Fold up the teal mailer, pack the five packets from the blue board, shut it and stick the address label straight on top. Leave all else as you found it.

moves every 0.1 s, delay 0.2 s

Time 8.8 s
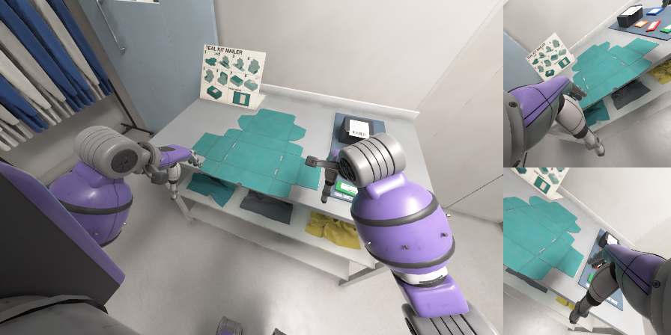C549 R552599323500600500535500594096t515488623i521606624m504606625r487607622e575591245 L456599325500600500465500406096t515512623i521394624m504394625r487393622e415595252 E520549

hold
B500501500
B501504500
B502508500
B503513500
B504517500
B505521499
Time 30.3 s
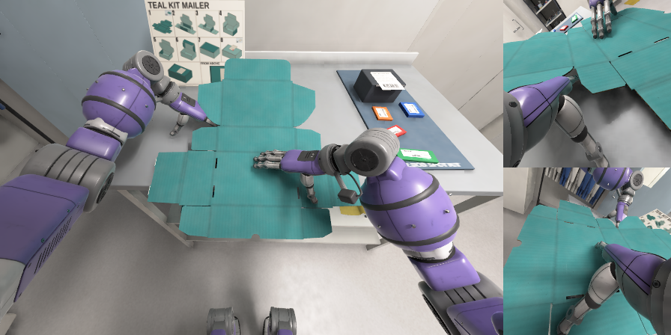C554 R525605312500600501414499550096t530469613i527643596m504656599r482646596e586589250 L456605358489599498401489491096t517531614i527355595m505347602r482355597e428562289 E500554

R500495511498486498500m501494508r502497503 L501497501i500496493
R500499508498484499500t503499499m500494507r500501499 L501498501
R501504505498487498500m500497504r498504494 L501499501i501496493
R501507503498490497500m500498501r496507491 L502498501i502496493
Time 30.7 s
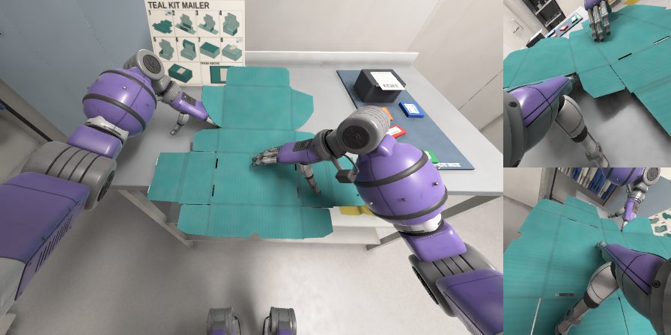C554 R525602317505600499406505535096t531468612i527643596m504652605r484641601e585586259 L457604359489599499401489491096t517531614i527353593m505347602r482355597e428561289 E500554

R500511500m501502496r498504495 L502498501500501500500
R499513499498498496500m503505493r499500500 L501498501i502496493
R499515498498499495500m505505493r501498503 L501498501
R499515499498499495500m507505492 Li501496493
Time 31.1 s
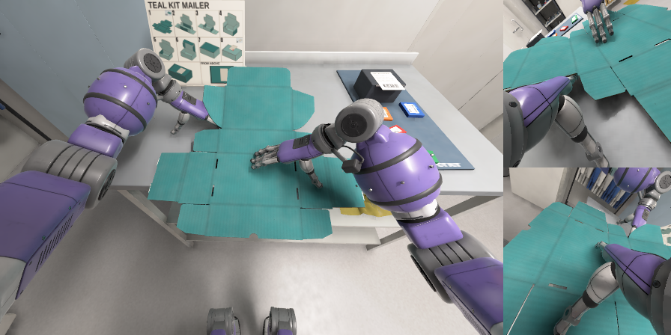C554 R526605318506600499404506527096t532468612i527643596m503655600r481647595e585585260 L457604359489599499401489492096t517531614i528352592m505347602r482355597e428561290 E500554

R499512499m506505492r502497504 L501498501i500496493
Rt496501502m506505493r502495506 Li498496493
R499507498t492503503i500499503m502503495r503493508 L502499501500500499500
R499507498498499497500t492503503i500496506m497496506r504491510 Li498496493
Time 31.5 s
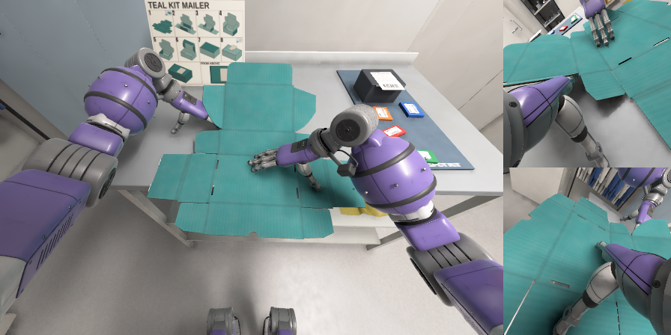C554 R526607318508600498404508527096t532466612i527644596m508661592r481647595e585585260 L457604360489599499401489492096t517531614i528352591m505347602r482355597e429560290 E500554

Rt491504502m495492512r505489512 L502497500500501499500i500496493
Ri500495506m496492512r506488512 L506491497500504499500i502496493
Ri501499501m497492510r506490510 L510485493500506500500i504496493
L512482489500508500500i506496493
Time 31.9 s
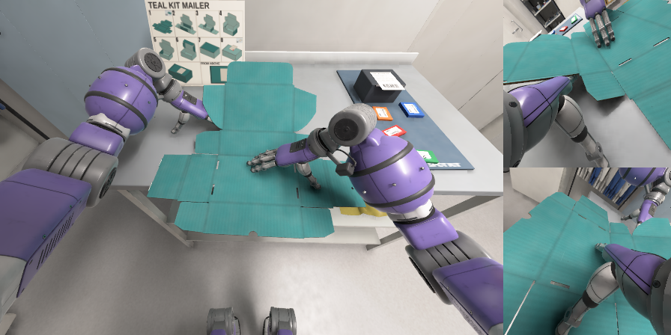C554 R526607318509600498404509528096t527467612i526643598m507658596r482644599e585585260 L457604359489599499401489493096t517531614i525351590m505347602r482355597e429560290 E500554

L512483486500508500500i507497494
Rt483502501i501505493m497496504r500505493 L511486485500507500500i506499497
Ri500505494m496494506r500507490 L512488484499507500500i502503505
Ri500505493m494492508r500508490 L511489484499505500500i497511514
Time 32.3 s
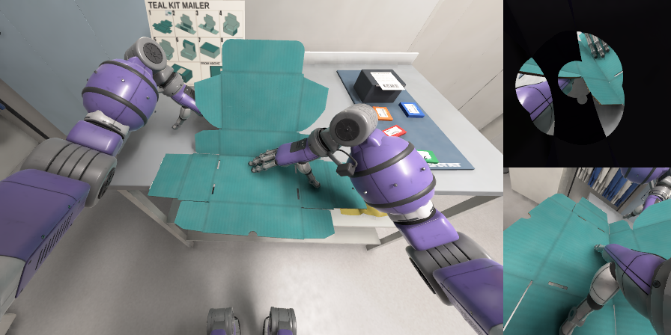C554 R526607318508600499404508527096t524468613i527641600m506656599r482642601e585585260 L462597355489599501401489503096t517531614i530349586m505347602r482355597e428561290 E500554

Rt488504501i500505493m494487513 L511490483500503501500i493511514
Rt490504501i501504494m495489512r500498503 L509493482i491510512
Ri501502497m496491511r500495507 L508495481500501501500i493497496e491506492
L506496482i496495494e487503492
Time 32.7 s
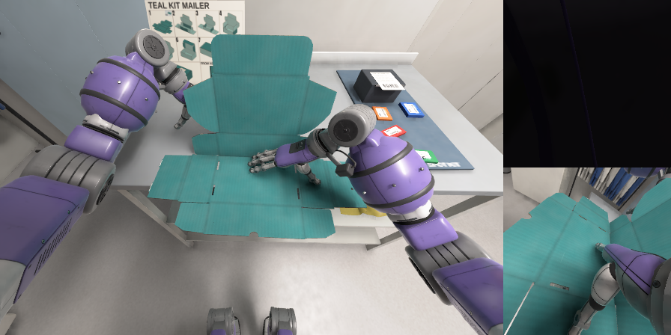C554 R525607318509600498404509526096t509468612i527646593m503657597r482651590e585585260 L466592348489599501401489509096t517531614i526361603m505347602r482355597e426564287 E500554

L504499484i501495494e486501493
L502501491i508495494e491500496
L501501497i513496494
Li513496494
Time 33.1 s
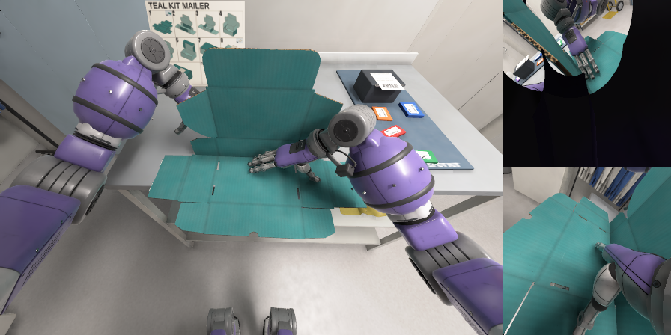C554 R525607318508600498404509526096t507469612i527646594m503657597r482646596e585585260 L469591341488599501401488509096t517531614i520361602m505347602r482355597e421565285 E500554

Li513496494
Li511496494
Li508496494
Li503496494
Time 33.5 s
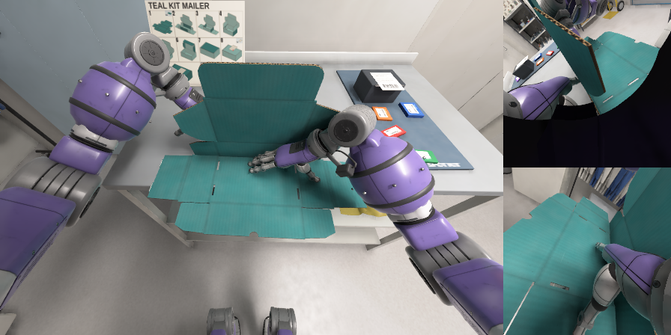C554 R525607318508600498404509526096t507469612i527646594m503657597r482646596e585585260 L469591340488599501401488508096t517531614i531359600m505347602r482355597e421565284 E500554

Li498495493
Li494495493
Li492495493
Li494495493
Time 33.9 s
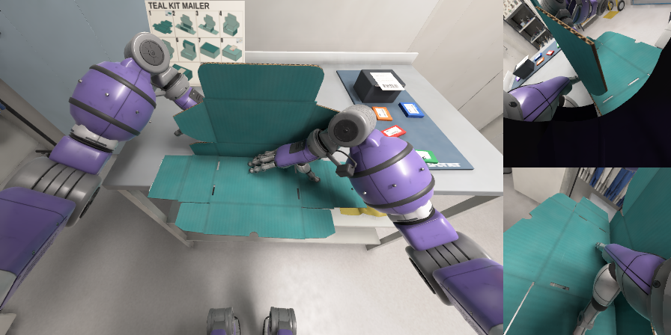C554 R525607318508600498404508526096t507469612i527646594m503657597r482646597e585585260 L469591340488599501401488508096t517531614i528357598m505347602r482355597e421565284 E500554

Li499495493
Li507496494
Li513496494
Li514497494
